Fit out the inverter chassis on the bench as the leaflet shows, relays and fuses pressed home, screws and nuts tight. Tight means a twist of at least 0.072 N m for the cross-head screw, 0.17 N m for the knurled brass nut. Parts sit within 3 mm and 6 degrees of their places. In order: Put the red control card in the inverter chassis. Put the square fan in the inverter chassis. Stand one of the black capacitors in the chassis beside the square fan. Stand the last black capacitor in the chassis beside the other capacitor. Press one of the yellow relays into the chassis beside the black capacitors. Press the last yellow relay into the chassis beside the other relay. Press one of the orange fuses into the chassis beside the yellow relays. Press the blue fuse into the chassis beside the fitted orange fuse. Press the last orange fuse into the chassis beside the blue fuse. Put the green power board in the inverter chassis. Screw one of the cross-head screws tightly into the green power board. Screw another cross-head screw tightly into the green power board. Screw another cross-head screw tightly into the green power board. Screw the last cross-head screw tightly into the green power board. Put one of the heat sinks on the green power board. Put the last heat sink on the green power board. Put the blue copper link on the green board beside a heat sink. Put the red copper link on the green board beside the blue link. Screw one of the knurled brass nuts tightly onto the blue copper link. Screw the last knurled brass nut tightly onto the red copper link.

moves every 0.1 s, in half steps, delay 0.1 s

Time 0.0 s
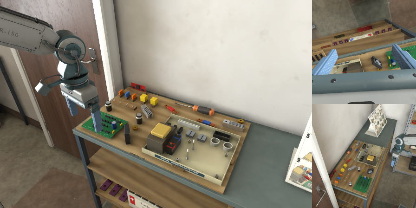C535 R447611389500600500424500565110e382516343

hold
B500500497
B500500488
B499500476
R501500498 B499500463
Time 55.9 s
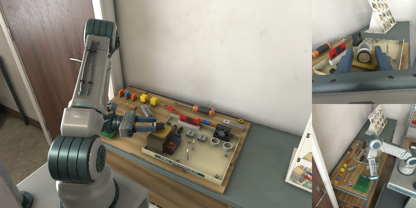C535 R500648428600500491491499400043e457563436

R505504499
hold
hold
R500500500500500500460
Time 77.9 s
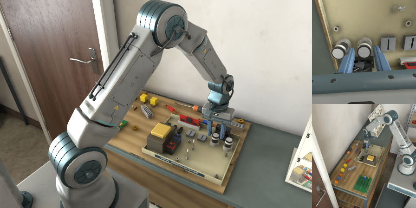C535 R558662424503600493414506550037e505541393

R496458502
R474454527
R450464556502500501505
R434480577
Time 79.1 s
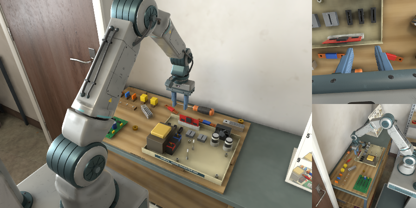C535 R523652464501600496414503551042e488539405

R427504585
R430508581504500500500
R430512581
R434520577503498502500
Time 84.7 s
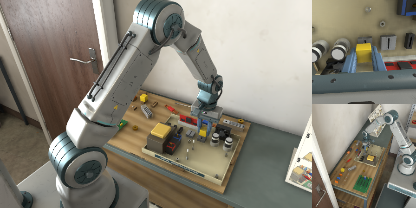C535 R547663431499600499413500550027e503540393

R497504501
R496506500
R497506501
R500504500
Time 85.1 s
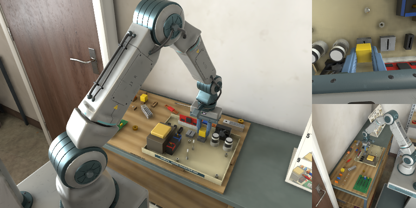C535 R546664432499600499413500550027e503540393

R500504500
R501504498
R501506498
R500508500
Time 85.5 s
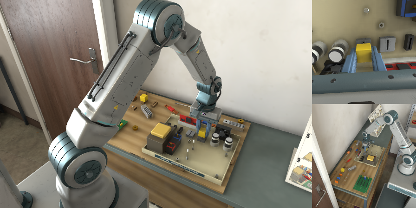C535 R546665432499600499413500550027e503540393

hold
R500506500
hold
hold
R500512500
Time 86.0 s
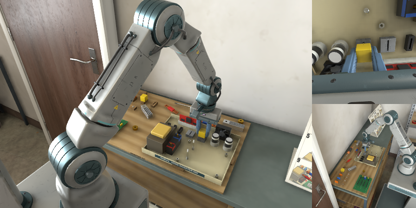C535 R546665432499600499413500550027e504540393

R501518498
R501524498
R501528498
R501524498500500500500
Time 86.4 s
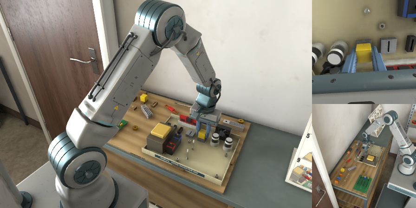C535 R546667432499600500413500550027e504541394

R501518498
R501508498
R501498498
R501496498
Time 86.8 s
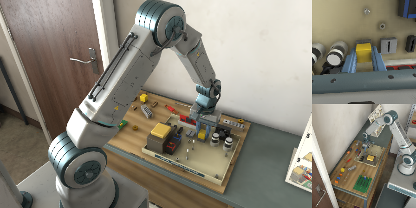C535 R546667432500600500413500550027e504541394

hold
hold
R501500498
R501504498
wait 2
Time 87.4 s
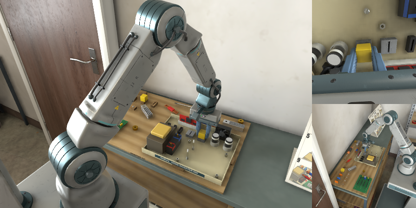C535 R546667432499600500413499550027e505541394

R501506498498500499515
R501506498498500499511
hold
hold
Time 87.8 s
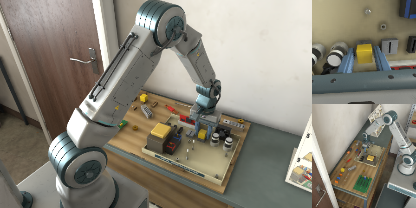C535 R546668431500600499414500550038e505541394

R497498501
hold
hold
hold
R500480500
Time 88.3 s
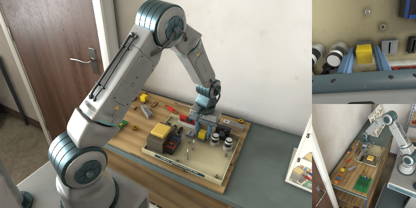C535 R546668431500600499414500550038e504541394

R499456502
R487434513
R473426528500500500504
R455440550
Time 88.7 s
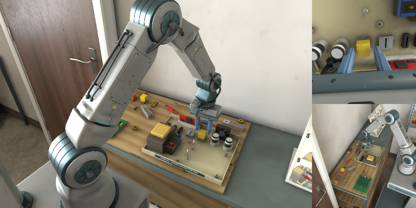C535 R545659432500600499414500550038e500537392

R441464567
R433484576
R430494581
R428500580502500501500
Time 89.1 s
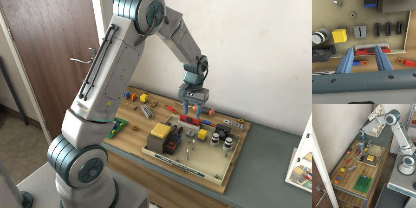C535 R533650446500600499414500550042e492534395

R428502580
R431500579
R431500579
R428498580
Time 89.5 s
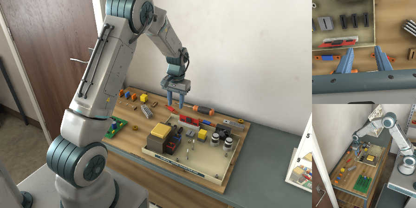C535 R518650463500600500414500550042e485536404

R427498577
R427500577
R429504578
R431512579
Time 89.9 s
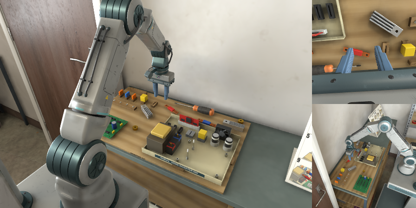C535 R503650480500600500414500550042e479540413

R432520578
R437530569
R449536558
R466534540
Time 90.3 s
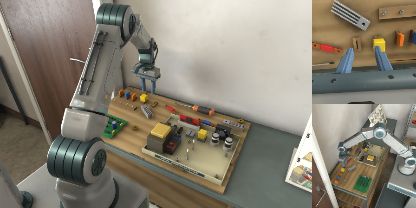C535 R488654497500600500414500550042e473549424

R481524524
R491512511
hold
hold
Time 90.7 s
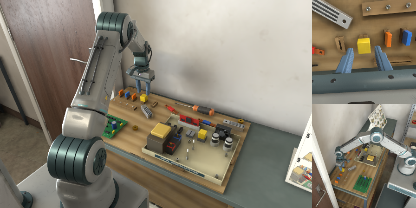C535 R483660503500600500414500550042e470555429

R503498499500502500500
hold
R500500500
R500504500
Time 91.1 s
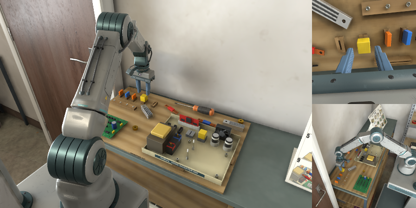C535 R483659503500600500414500551042e470555429

R500520500502498501500
R500536500502496501500
R499540497
R498532499
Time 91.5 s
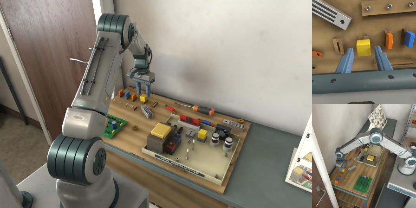C535 R483664503499600500413499550042e471557430

R500518500
hold
hold
hold
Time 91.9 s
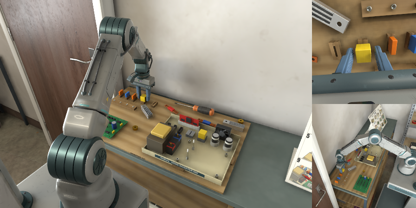C535 R483668503499600500413499549042e471559432

R500500500500500500460
R500500500500500500460
R500500500500500500470
hold
hold
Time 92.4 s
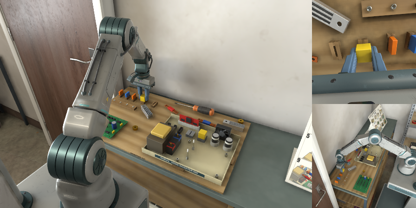C535 R483668503499600500413499549027e471559432

hold
R501490498
R501480498
R501474498
R500476500
R500486500
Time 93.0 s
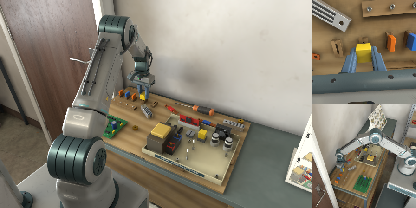C535 R483664503499600501413499549027e471557430

hold
hold
R510486487
R524470472
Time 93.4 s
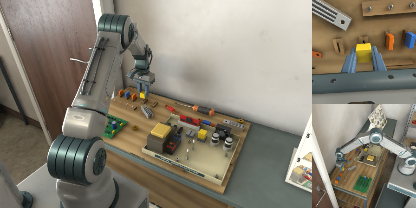C535 R483663503499600500413499549027e471557430

R542458451
R553458432
R562468421
R567478417
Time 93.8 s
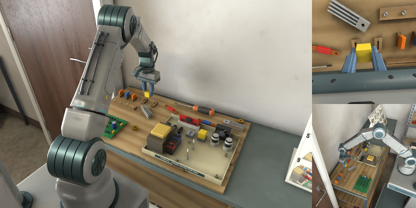C535 R491656493499600501413499549027e474548422

R568490415498500499500
R568496415
R567500417
R566500418
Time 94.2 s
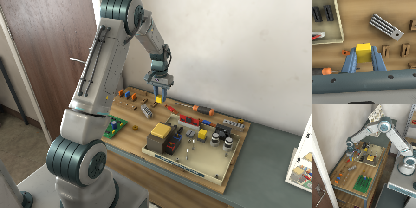C535 R505653475500600500413500549027e480539411

R567500417
R568500415
R572504413
R572514413500502500500
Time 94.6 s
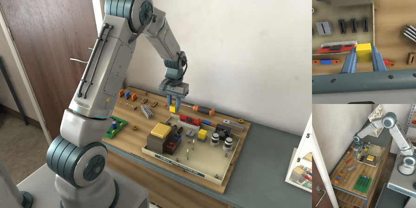C535 R522653454500600501413499549027e488534399

R562528421
R552540433
R531544460
R512538484498500499500
